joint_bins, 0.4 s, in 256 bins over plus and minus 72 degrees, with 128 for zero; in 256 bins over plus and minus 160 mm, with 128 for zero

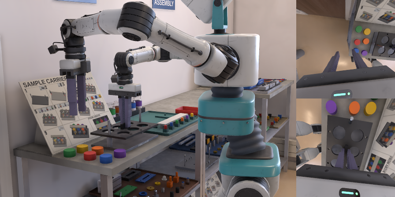R joints 92 17 -94 94 91 -87 1, 442 -26 76, 0 0 -100, 97 -26 0, 12. L joints 127 46 -123 90 115 -86 36, 495 290 197, 0 0 -100, 0 -100 0, 53. Torso joints 358. Base. Camera -61 1422 446, 27 -95 -17, -96 -27 -2

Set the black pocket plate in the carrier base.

128 128 128 128 128 128 128 59 128 128 128 128 128 128 128 105 128 128 128 128
